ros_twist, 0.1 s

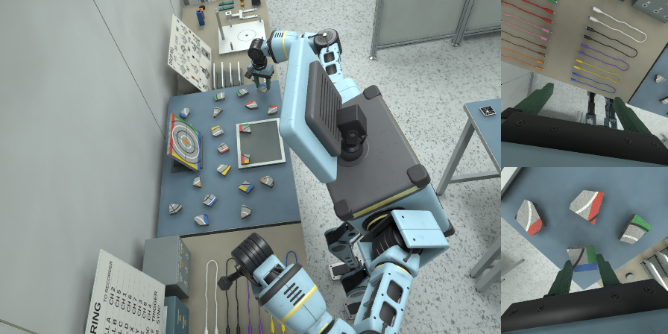R 235 -740 917, 0 -1 -100, 82 -57 1, 43. L 418 271 1172, -1 0 -100, 0 -100 0, 110. Base. Camera 372 616 2158, 1 -59 -80, -97 19 -15

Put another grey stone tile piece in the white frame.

right_twist: {linear: {x: 0.005, y: 0.251, z: 0.035}, angular: {x: 0.06, y: 0.00, z: -1.27}}
right_gripper: {position: 0.034}
left_twist: {linear: {x: 0.000, y: 0.000, z: 0.000}, angular: {x: 0.00, y: 0.00, z: 0.00}}
left_gripper: {position: 0.110}
cmd_vel: {linear: {x: 0.000, y: 0.000}, angular: {z: 0.00}}
